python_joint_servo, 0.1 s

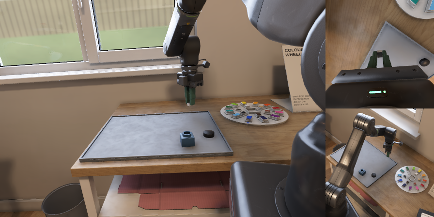R joints -31 62 63 0 55 72, 631 263 70, 1 0 -100, -66 -75 0, 15. Torso joints 473. Base. Camera -145 159 312, 91 27 -32, 26 -96 -7
arm.servo_j([-0.535, 1.077, 1.101, -0.004, 0.957, 1.259])
arm.gripper.move(0.015)
torso.move(0.473)
base.move(0.000, 0.000, 0.000)

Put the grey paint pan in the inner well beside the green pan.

arm.servo_j([-0.449, 1.064, 1.114, -0.006, 0.961, 1.458])
arm.gripper.move(0.010)
